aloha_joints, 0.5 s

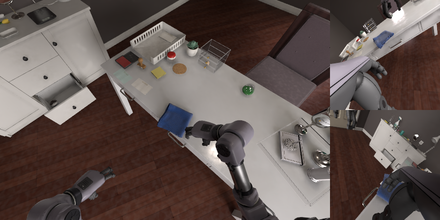R joints -11 10 139 30 -95 -24, 356 -222 887, 0 0 -100, 76 64 0, 60, tips 15 9 125, 24 84 125, 5 84 125, -11 40 66, -27 37 60. L joints -18 13 137 38 -89 -36, 321 217 848, 0 0 -100, -60 80 0, 80, tips 15 1 124, 25 -94 125, 5 -95 125, -11 -40 66, -27 -38 59. Torso joints 450. Base. Head -20 62. Camera 220 -22 1544, 44 -16 -88, -34 -94 0
[-0.315, 0.232, 2.399, 0.662, -1.553, -0.629, 0.83, 0.015, 0.001, 0.124, 0.025, -0.094, 0.125, 0.005, -0.095, 0.125, -0.011, -0.040, 0.066, -0.027, -0.038, 0.059, -0.195, 0.166, 2.433, 0.522, -1.650, -0.422, 0.63, 0.015, 0.009, 0.125, 0.024, 0.084, 0.125, 0.005, 0.084, 0.125, -0.011, 0.040, 0.066, -0.027, 0.037, 0.060, 0.450, 0.000, 0.000, 0.000, -0.348, 1.083]

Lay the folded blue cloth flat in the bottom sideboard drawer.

[-0.315, 0.230, 2.399, 0.661, -1.554, -0.630, 0.83, 0.015, 0.001, 0.124, 0.025, -0.094, 0.125, 0.005, -0.095, 0.125, -0.012, -0.040, 0.065, -0.026, -0.037, 0.059, -0.197, 0.170, 2.433, 0.524, -1.648, -0.420, 0.63, 0.016, 0.009, 0.125, 0.024, 0.085, 0.125, 0.005, 0.085, 0.124, -0.011, 0.040, 0.067, -0.027, 0.037, 0.060, 0.450, 0.000, -0.005, -0.182, -0.350, 1.082]
